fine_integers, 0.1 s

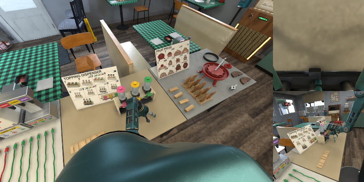R 377 -208 13, 2 0 -100, 49 87 1, 148, tips 0 -109 135, 94 54 138, -93 54 138. Base. Head -25 55. Camera 95 -31 848, 52 -24 -82, -42 -91 0
37735,-20752,1341,7840,30208,76,14780,0,-10877,13465,9401,5428,13760,-9314,5377,13814,0,0,0,-4376,9589

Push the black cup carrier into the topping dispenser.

37653,-20713,1329,7843,30208,77,14780,0,-10872,13511,9394,5485,13767,-9526,5485,13706,6,0,0,-4378,9590
